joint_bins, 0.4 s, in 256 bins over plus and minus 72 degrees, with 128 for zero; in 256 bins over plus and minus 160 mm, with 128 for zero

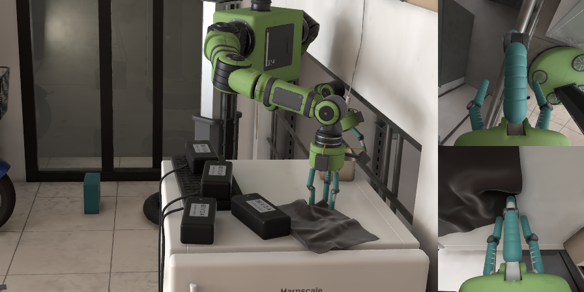R joints 82 51 -92 63 -91 81 -67, 550 -404 864, -1 -1 -100, -98 21 0, 43. L joints -31 11 -5 144 1 -84 12, 315 214 777, 48 0 -88, 0 -100 0, 102. Torso joints 711. Camera 1345 -1821 1513, -59 75 -31, 78 63 3

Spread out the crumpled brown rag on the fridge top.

128 129 128 129 128 128 129 82 128 128 128 128 128 128 128 255 128
